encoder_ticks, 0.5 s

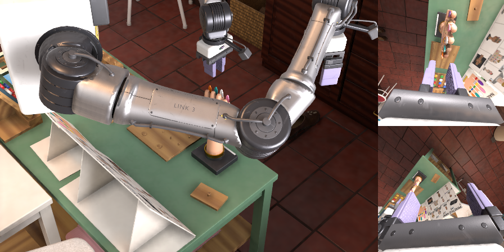R joints 75 21 -56 84 71 -115 54, 590 -122 560, 0 0 -100, 0 -100 0, 94. L joints 87 42 -115 122 73 -69 -151, 398 170 350, 0 0 -100, -82 -57 0, 24. Torso joints 622. Camera 157 -1082 1350, 9 71 -69, 99 -14 -2
2898,2289,1409,3000,2855,735,2661,94,3032,2529,744,3437,2873,1264,325,24,622

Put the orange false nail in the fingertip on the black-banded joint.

2898,2289,1409,3000,2855,735,2661,94,3057,2428,799,3304,2976,1236,267,88,622
